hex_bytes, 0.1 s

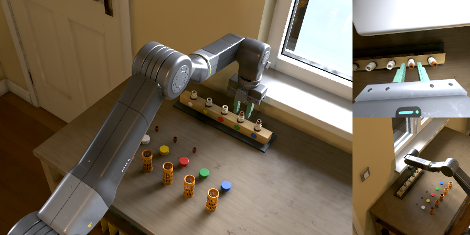R 237 859 904, 0 100 0, 81 0 -58, 30. Base. Camera 940, 2 70 71, 100 -3 0

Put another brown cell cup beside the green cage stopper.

800800800800800800C2A800800800
